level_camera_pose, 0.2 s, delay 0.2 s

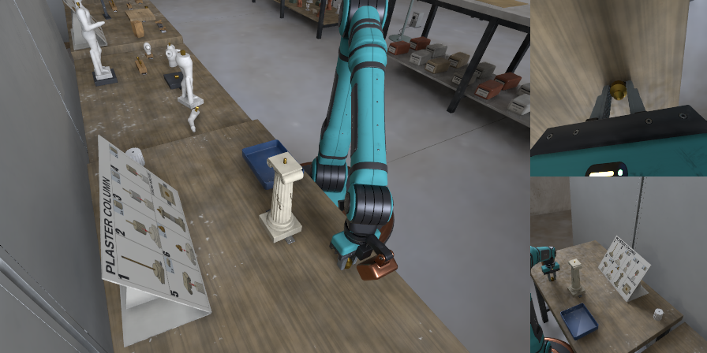R 227 704 433, 0 100 0, 89 0 45, 27. Camera 717, 1 68 73, 100 -2 0
R557676358500600500589500545027

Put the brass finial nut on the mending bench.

R557676358500600500589500545045
